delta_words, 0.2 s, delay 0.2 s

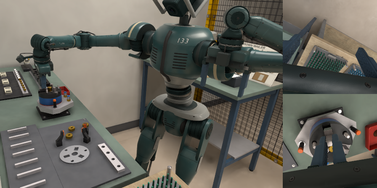R -437 394 1009, -11 98 17, -53 -20 82, 11. L 264 234 668, 0 100 0, 77 0 -64, 110. Base. Camera 536, 2 38 93, 100 -6 0

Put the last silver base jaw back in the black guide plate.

R right 2 down 6 near 3 close 11 L right 0 B500500500
